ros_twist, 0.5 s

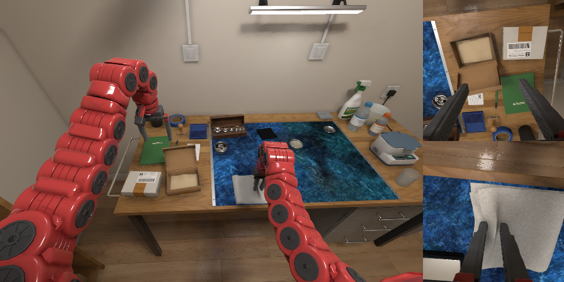R 624 -237 771, 0 0 -100, 0 100 0, 20. L 692 180 1038, 7 0 -100, 0 100 0, 80. Camera 168 -3 1507, 73 -3 -69, -4 -100 0

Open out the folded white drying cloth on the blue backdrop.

right_twist: {linear: {x: -0.001, y: 0.004, z: 0.008}, angular: {x: -0.01, y: 0.01, z: 0.00}}
right_gripper: {position: 0.008}
left_twist: {linear: {x: 0.000, y: 0.000, z: 0.000}, angular: {x: 0.00, y: 0.00, z: 0.00}}
left_gripper: {position: 0.080}
